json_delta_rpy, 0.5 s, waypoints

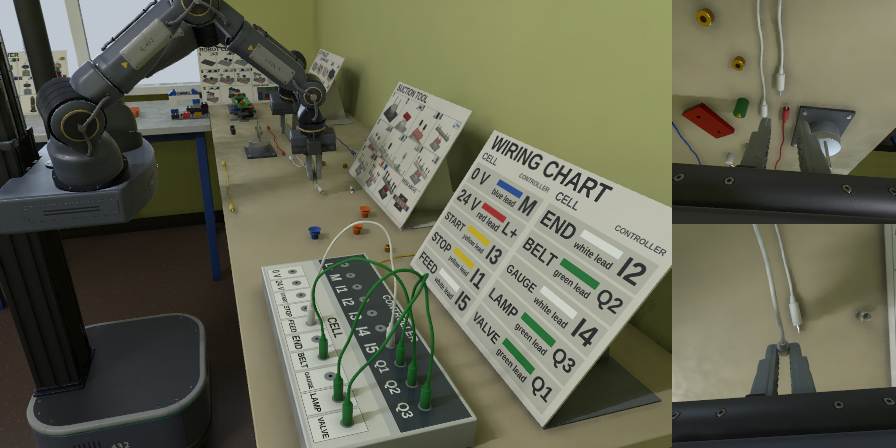R 585 -114 845, 5 14 -99, 99 -11 4, 11. L 570 210 890, -1 42 -91, -100 -2 0, 26. Base. Camera 337 -1306 1267, 22 88 -42, 97 -25 0

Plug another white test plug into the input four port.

{"right": {"position": {"x": -0.6, "y": 13.9, "z": 12.5}, "rotation": {"roll": 19.1, "pitch": -1.1, "yaw": -2.0}, "grip": 0.00}, "left": {"position": {"x": 5.4, "y": -3.6, "z": -25.2}, "rotation": {"roll": 14.9, "pitch": 0.4, "yaw": 0.2}}, "base": {"forward": 0.0, "left": 0.1, "turn_left": 0.0}}
